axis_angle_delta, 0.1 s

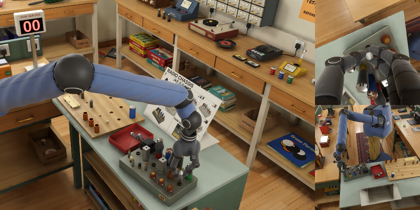R 77 -1063 117, -1 3 -100, -26 96 3, 4, tips 0 -14 176, 15 13 177, -15 13 178. Base. Camera -1025 -982 1127, 85 3 -53, 8 -99 6

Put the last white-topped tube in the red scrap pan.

position: 0.4 0.3 3.0; rotation: -0.10 0.03 0.99 0.5; gripper: 0.0; thumb: 0.0 1.0 -0.4; index: 0.0 -0.8 -0.3; middle: 0.0 -0.8 -0.3
base: 0.0 0.0 0.0
